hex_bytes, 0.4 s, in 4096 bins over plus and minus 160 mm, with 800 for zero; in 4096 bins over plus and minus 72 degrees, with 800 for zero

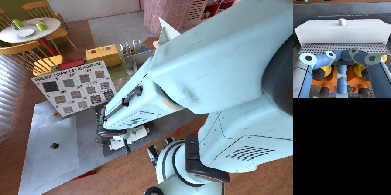R -105 532 118, -1 100 10, -99 -2 14, 7, tips 0 -9 144, 7 1 143, -16 9 147. Base. Camera 1489, 0 85 53, 100 0 0

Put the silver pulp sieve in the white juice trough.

8147FC86F800800800FFF800800800800800800800800800800800800
